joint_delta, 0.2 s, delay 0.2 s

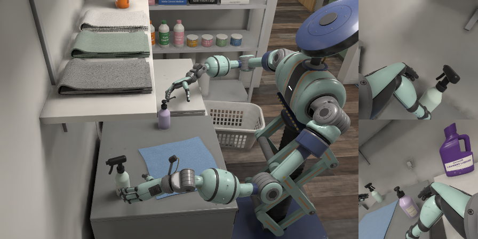R joints 19 59 -19 107 85 -37 45, 568 -257 107, 14 84 -52, 99 -16 0, 90, tips 15 -5 124, 21 99 125, 4 100 125, -12 100 122. L joints 43 20 -6 71 35 -48 56, 790 292 116, 54 -68 -51, -78 -62 0, 90, tips 15 6 124, 21 -99 125, 4 -99 125, -12 -100 122. Torso joints 388. Camera 721 1072 1036, -9 -78 -62, -99 10 2

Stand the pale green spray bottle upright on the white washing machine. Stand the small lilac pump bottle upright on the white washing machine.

R577442463432482466483501t500500500m500500500r500500500 L500500500499500500500499t500500500m500500500r500500500
